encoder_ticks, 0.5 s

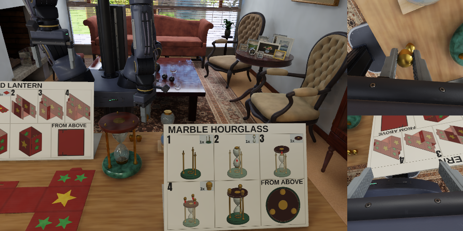R joints -37 9 -4 112 -18 70 41, 349 -94 348, 0 0 -100, 0 -100 0, 110. L joints -33 35 -44 140 16 11 48, 295 219 116, -1 0 -100, 93 -36 -1, 24. Torso joints 580. Base. Camera 1221 333 615, -89 0 -46, -2 100 3
1630,2156,2006,3317,1847,2850,2510,110,1668,2447,1552,3646,2234,2174,2599,24,580,0,0,2048

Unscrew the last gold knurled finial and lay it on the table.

1629,2155,2006,3317,1847,2850,2510,110,1923,2600,1773,3615,2263,1976,2556,0,580,0,0,2048
